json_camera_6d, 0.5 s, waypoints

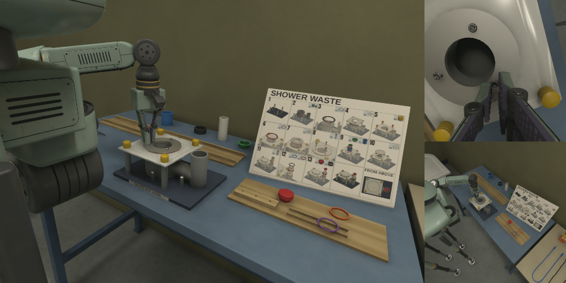R -191 -12 754, -7 92 37, -79 17 -58, 7. Base. Camera 1252, 7 -93 -37
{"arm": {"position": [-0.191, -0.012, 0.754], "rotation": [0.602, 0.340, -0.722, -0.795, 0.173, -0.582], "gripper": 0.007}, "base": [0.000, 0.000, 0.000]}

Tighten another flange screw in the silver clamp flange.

{"arm": {"position": [-0.183, -0.012, 0.754], "rotation": [-0.533, 0.283, -0.798, -0.843, -0.257, 0.472], "gripper": 0.000}, "base": [0.000, 0.000, 0.000]}
